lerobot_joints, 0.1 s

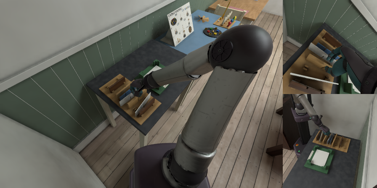R joints 18 28 34 120 49 8 -84, 474 161 98, 0 0 -100, 71 71 0, 21, tips 15 29 124, 24 65 125, 7 65 125, -10 40 67, -21 39 60. Torso joints 705. Camera 15 151 731, 58 -2 -81, -4 -100 0
{"j1.pos": 17.6, "j2.pos": 28.5, "j3.pos": 33.8, "j4.pos": 119.8, "j5.pos": 49.0, "j6.pos": 7.8, "j7.pos": -83.6, "grip.pos": 22, "thumb_x.pos": 15.0, "thumb_y.pos": 28.7, "thumb_z.pos": 123.9, "index_x.pos": 23.7, "index_y.pos": 64.8, "index_z.pos": 125.1, "middle_x.pos": 6.5, "middle_y.pos": 65.0, "middle_z.pos": 125.1, "ring_x.pos": -9.7, "ring_y.pos": 40.3, "ring_z.pos": 66.5, "little_x.pos": -21.2, "little_y.pos": 39.2, "little_z.pos": 60.0, "t1.pos": 705.0}

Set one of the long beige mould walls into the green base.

{"j1.pos": 25.7, "j2.pos": 31.9, "j3.pos": 42.6, "j4.pos": 121.1, "j5.pos": 50.0, "j6.pos": 3.7, "j7.pos": -88.5, "grip.pos": 26, "thumb_x.pos": 15.0, "thumb_y.pos": 26.8, "thumb_z.pos": 123.9, "index_x.pos": 23.7, "index_y.pos": 66.7, "index_z.pos": 125.1, "middle_x.pos": 6.5, "middle_y.pos": 66.9, "middle_z.pos": 125.1, "ring_x.pos": -9.7, "ring_y.pos": 40.4, "ring_z.pos": 66.6, "little_x.pos": -21.5, "little_y.pos": 39.2, "little_z.pos": 59.6, "t1.pos": 704.9}
